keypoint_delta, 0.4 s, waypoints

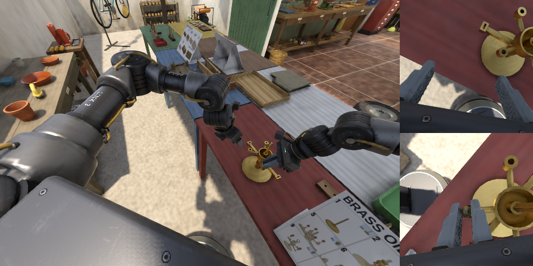R 267 533 302, -48 87 12, 25 1 97, 14. L 135 486 403, 38 87 30, 62 0 -79, 84. Base. Camera 699, 0 75 66, 100 0 0

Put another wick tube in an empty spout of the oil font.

R500511499503499513496499486 L500500500 B500500500
